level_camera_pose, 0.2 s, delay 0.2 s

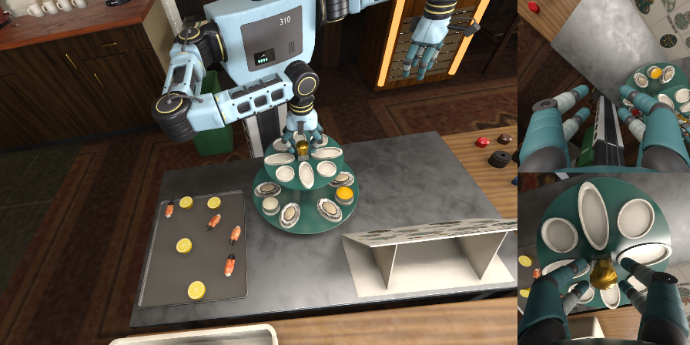R 49 559 553, 0 100 0, 99 0 -16, 44, tips 18 -30 131, 19 30 131, -19 30 131, -19 -30 131. L 376 421 662, -1 100 0, -65 0 -76, 41, tips 18 29 131, 19 -28 132, -19 -28 131, -19 29 131. Base. Camera 824, -12 77 63, 99 15 0
R512640388500600500599500484044t500500500i500500500m500500500r500500500 L594605415499600500435500424041t500500500i500500500m500500500r500500500 B500500500

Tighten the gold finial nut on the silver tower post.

R512640388500600500600500491036t500505500i500495500m500495500r500505500 L594605415500600500435500424041r500499500
